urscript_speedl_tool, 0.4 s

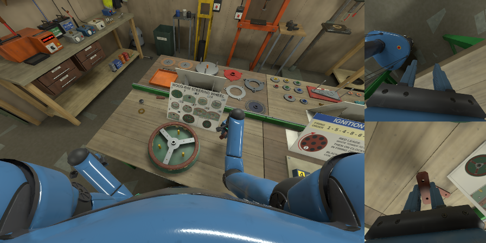R 292 745 387, 1 100 0, -55 0 84, 25. L -445 746 164, 0 100 0, -49 0 87, 40. Base. Camera 848, 0 83 55, 100 0 0

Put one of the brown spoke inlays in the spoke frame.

speedl(in_tool([0.212, 0.107, -0.002, 0.00, 0.00, 0.35]), a=5) # right
rq_move(253) # right
speedl(in_tool([0.000, 0.000, 0.000, 0.00, 0.00, 0.00]), a=5) # left
rq_move(145) # left
set_base([0.000, 0.000, 0.000])
